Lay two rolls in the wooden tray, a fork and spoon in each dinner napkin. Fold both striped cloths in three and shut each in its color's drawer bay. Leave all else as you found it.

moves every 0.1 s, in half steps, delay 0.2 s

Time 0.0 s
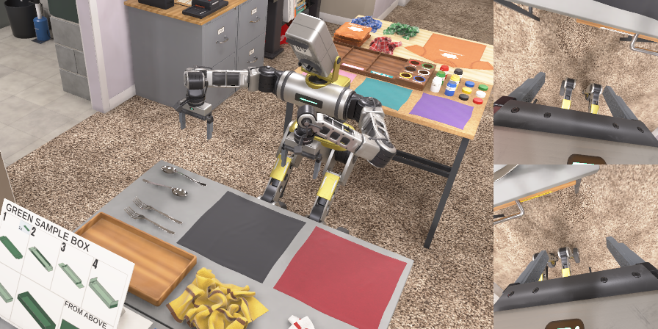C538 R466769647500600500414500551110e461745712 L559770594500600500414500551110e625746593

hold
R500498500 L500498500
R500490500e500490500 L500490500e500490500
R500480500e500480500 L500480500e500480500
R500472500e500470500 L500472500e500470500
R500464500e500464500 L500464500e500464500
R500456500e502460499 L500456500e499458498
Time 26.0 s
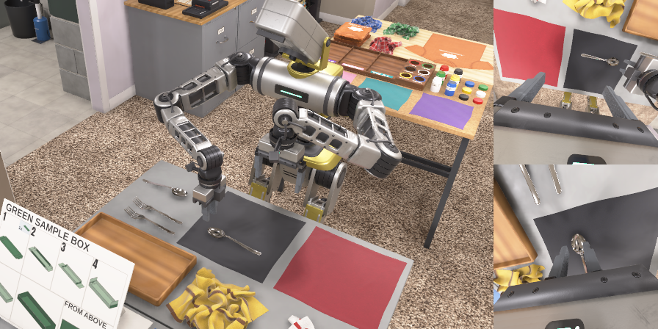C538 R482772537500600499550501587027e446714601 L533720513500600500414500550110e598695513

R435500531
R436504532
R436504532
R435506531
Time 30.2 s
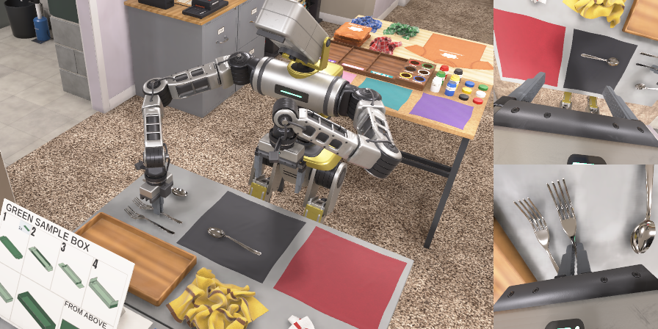C538 R443786556500600499549500587006e435716626 L533720513500600500414500550110e598695513

R541452478
R556466471
R564476468
R565482466e516492452
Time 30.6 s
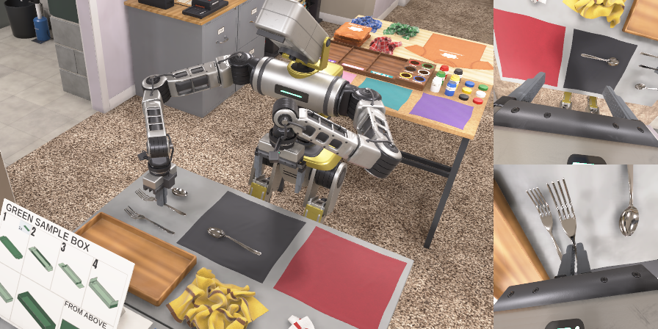C538 R450775552500600500549500587006e436713622 L533720513500600500414500550110e598695513

R566486468
R568490467
R568496467
R567500465
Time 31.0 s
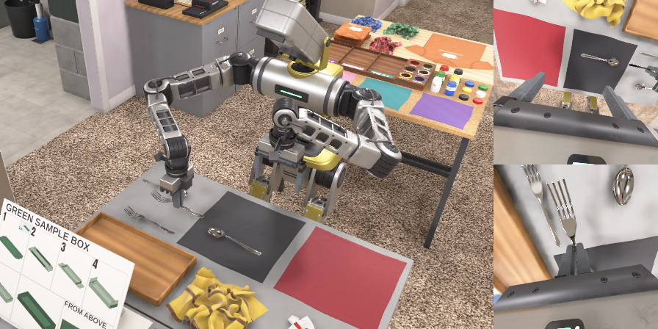C538 R464772545500600500549500587006e440712611 L533720513500600500414500550110e598695513

R568502467
R566504468
R566506468
R566508468
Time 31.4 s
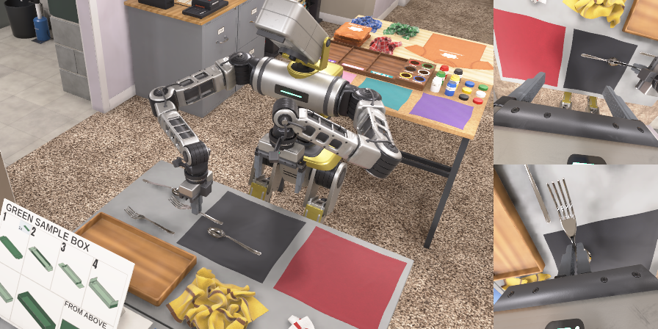C538 R479771537500600500549500587006e447714600 L533720513500600500414500550110e598695513

R568510467
R566514468500498500500
R560526473
R549536479
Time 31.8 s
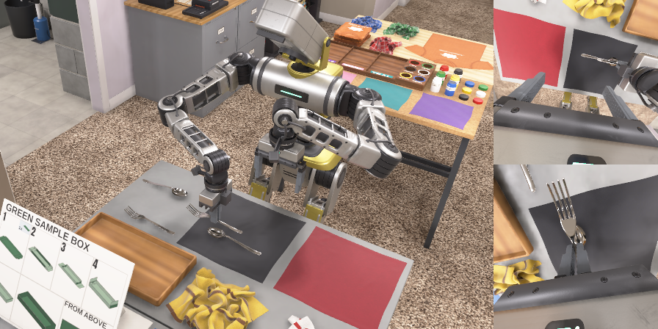C538 R494774530500600500549500587006e457715590 L533720513500600500414500550110e598695513

R530540486
R513536494
R503520500
R500506500
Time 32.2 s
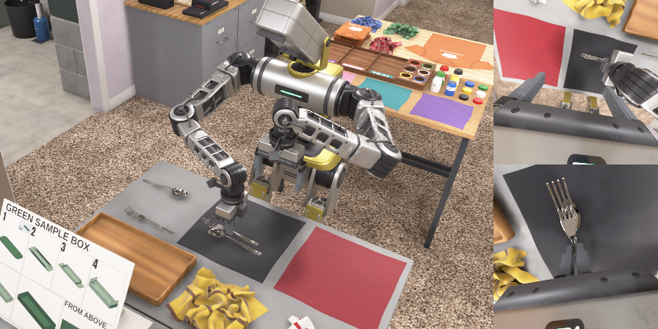C538 R503781526500600500549500587006e464719586 L533720513500600500414500550110e598695513

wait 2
R500500500
R500502500
R500504500
R498504501
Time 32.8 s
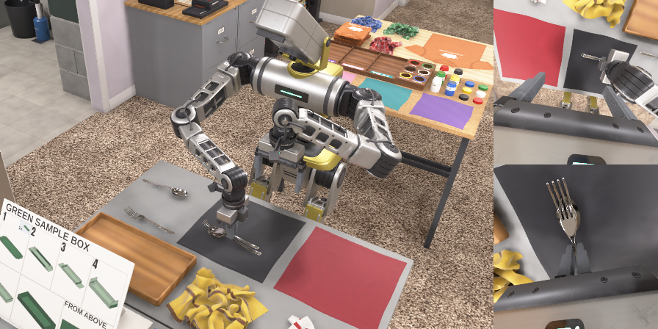C538 R503783526500600500549500587006e464720586 L533720513500600500414500550110e598695513

R498504501
R500504500
hold
R500502500
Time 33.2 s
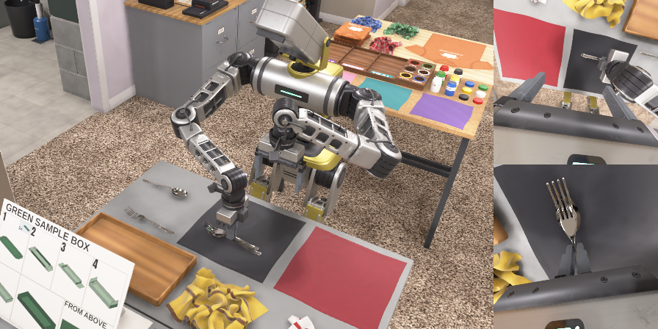C538 R503784526500600500549500587006e464720586 L533720513500600500414500550110e598695513

R500504500
R500504500
R500504500
R500504500
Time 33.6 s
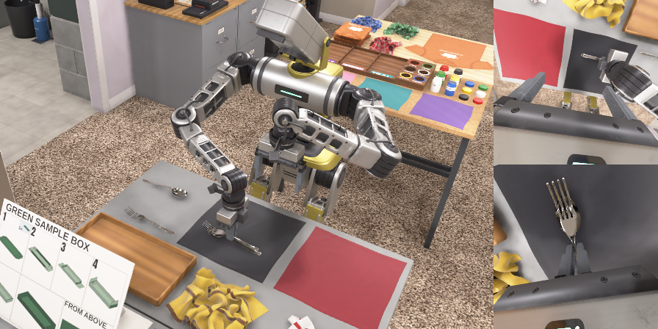C538 R503785526500600500549500587006e464721586 L533720513500600500414500550110e598695513

hold
hold
hold
R500500500500500500514
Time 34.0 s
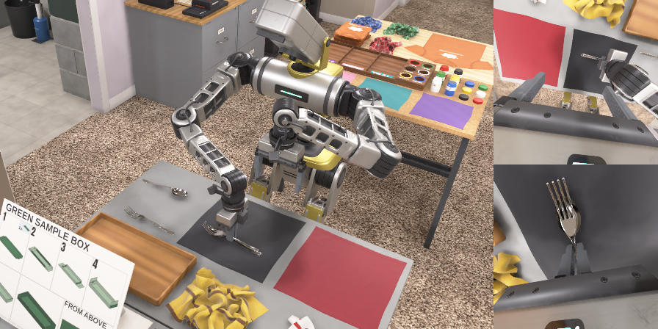C538 R503786526500600500549500587006e464721586 L533720513500600500414500550110e598695513

hold
R500500500500500500497
hold
hold
hold
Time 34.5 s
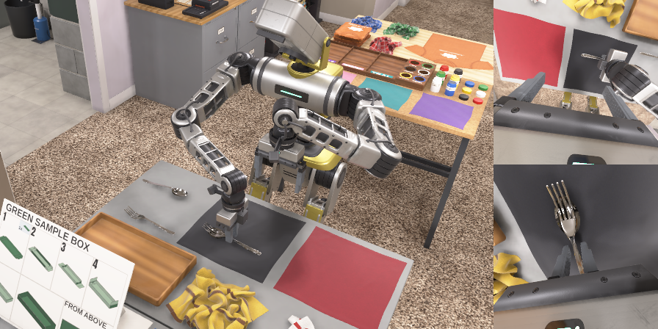C538 R503786526500600500549500587015e464721586 L533720513500600500414500550110e598695513

R500500500500500500507
hold
hold
hold
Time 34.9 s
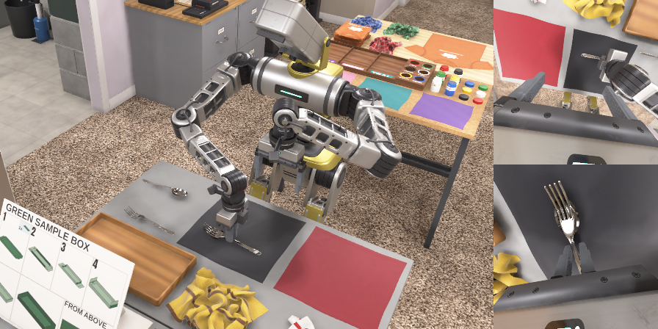C538 R503786526500600500549500587022e464721586 L533720513500600500414500550110e598695513

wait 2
R500486500 L498516497e503496500
R500470500 L495534491e510494500
R500458500 L493550488e513492500
R497456500500498500503 L490564485500500500493e510498500
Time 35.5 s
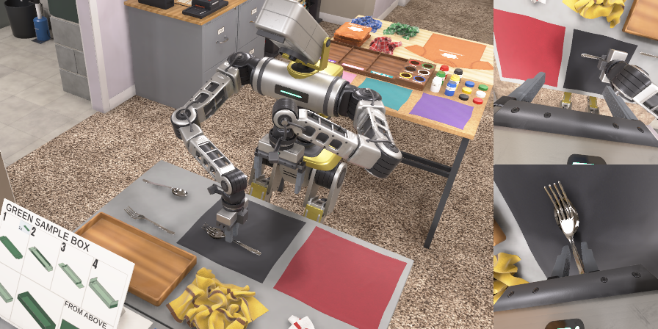C538 R503784526500600500548500587022e463720586 L532722513500600500414500550110e599695513

R492466499500490500500 L488572479e504514499
R483476495500480500504 L484570477500500500489e496526498
R476484496500474500500 L485562478e492526499
R480476491498466497504 L490564475499498498490
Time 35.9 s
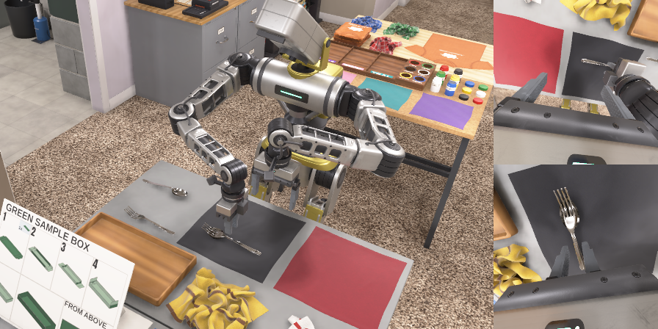C538 R502776526500600500544500590029e462716586 L530736509500600500414500551094e600697513

R484468487489460493500 L493570472
R485460484480456488503 L498572468494492489490
R489458483476454483500 L499576470
R491458476473452478503 L497576477492492486492
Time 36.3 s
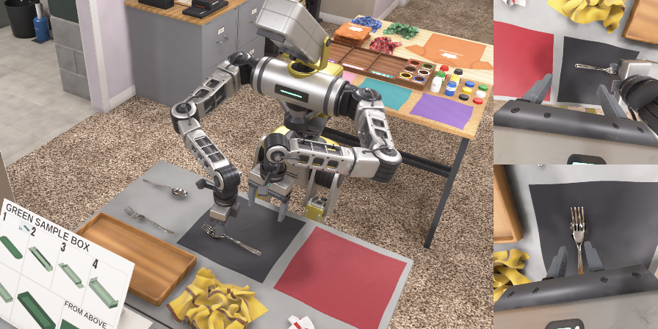C538 R494777527492599512527491596036e464714584 L525742507494600504416493554077e599701513

R496460475473452478500 L495574481
R473496491486460488500 L489536486493498495494
R474500493491462492500 L490530487
R477500493495464497500 L490530487499498498495
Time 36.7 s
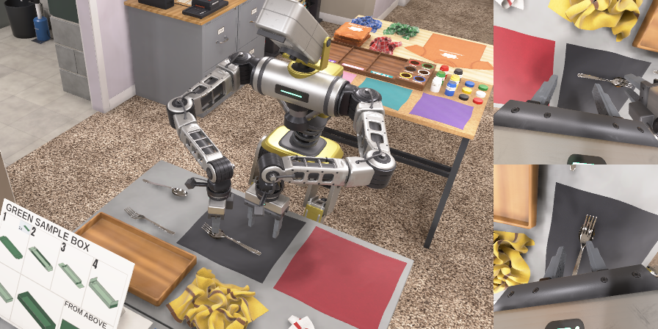C538 R490771524497600503497497600039e459711587 L524755502499600501414499551061e595705513

R478500495498464497500 L490530487
R476502496499466498504 L491528489499500498497
R478502495500466500500 L493526491
R479504496500466500497 L493522491500500500496
